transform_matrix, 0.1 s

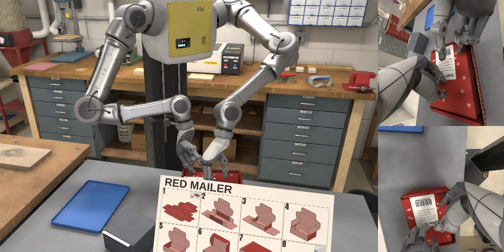R 452 -197 939, 82 10 -56, -56 -7 -83, 29, tips 13 18 134, 16 80 135, 7 47 81, -11 44 71. L 541 -158 929, 28 24 -93, 6 96 26, 22, tips 15 -31 134, 25 -70 135, 6 -70 135, -11 -70 131. Base. Camera 1245 -739 1568, -76 49 -43, 54 84 -1
right matrix: 0.121 -0.555 0.823 0.452 -0.993 -0.067 0.101 -0.197 -0.001 -0.829 -0.559 0.939; gripper: 0.029; thumb: 0.013 0.018 0.134; index: 0.016 0.080 0.135; middle: 0.007 0.047 0.081; ring: -0.011 0.044 0.071
left matrix: -0.958 0.058 0.282 0.541 0.128 0.963 0.237 -0.158 -0.258 0.264 -0.930 0.929; gripper: 0.022; thumb: 0.015 -0.031 0.134; index: 0.025 -0.070 0.135; middle: 0.006 -0.070 0.135; ring: -0.011 -0.070 0.131
base: 0.000 0.000 0.000

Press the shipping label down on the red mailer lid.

right matrix: 0.121 -0.556 0.822 0.452 -0.993 -0.067 0.101 -0.197 -0.001 -0.828 -0.561 0.937; gripper: 0.036; index: 0.015 0.094 0.135; middle: 0.006 0.047 0.080; ring: -0.011 0.043 0.071
left matrix: -0.957 0.054 0.284 0.550 0.128 0.960 0.250 -0.147 -0.259 0.276 -0.926 0.923; gripper: 0.025; thumb: 0.016 -0.031 0.134; index: 0.026 -0.074 0.137; middle: 0.006 -0.069 0.135; ring: -0.012 -0.070 0.131
